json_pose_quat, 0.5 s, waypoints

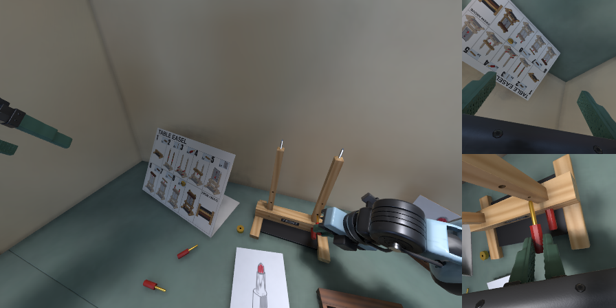R 513 -262 108, 51 17 -84, -32 -87 -37, 13. L 486 362 406, 57 -14 -81, 4 99 -15, 110. Base. Camera 220 0 546, 86 0 -52, 0 -100 0
{"right": {"position": [0.513, -0.262, 0.108], "rotation": [0.146, -0.937, 0.208, -0.241], "gripper": 0.013}, "left": {"position": [0.486, 0.362, 0.406], "rotation": [0.297, -0.004, 0.952, -0.076], "gripper": 0.110}, "base": [0.000, 0.000, 0.000]}

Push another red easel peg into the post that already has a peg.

{"right": {"position": [0.516, -0.264, 0.107], "rotation": [0.145, -0.937, 0.207, -0.241], "gripper": 0.000}}
